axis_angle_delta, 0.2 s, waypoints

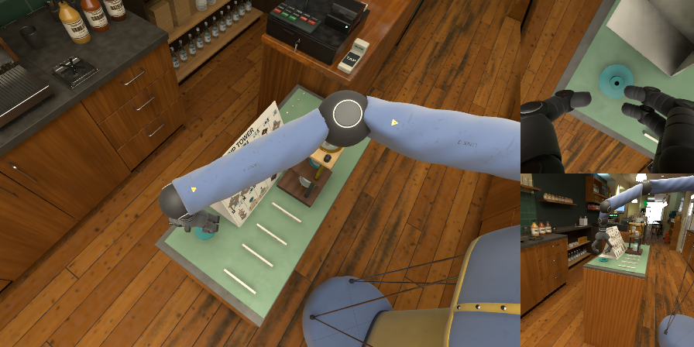R 881 193 935, 4 -8 -100, -86 -50 1, 47, tips 0 -36 159, 15 34 160, -15 34 160. Base. Camera 583 354 1910, 21 -43 -88, -83 -56 8

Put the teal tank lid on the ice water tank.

position: -0.8 -1.7 -2.8; rotation: 0.07 -1.00 0.02 0.4; gripper: 4.8; thumb: 0.0 0.0 0.0; index: 0.0 0.0 -0.1; middle: 0.0 0.0 0.0
base: 0.0 0.0 0.0
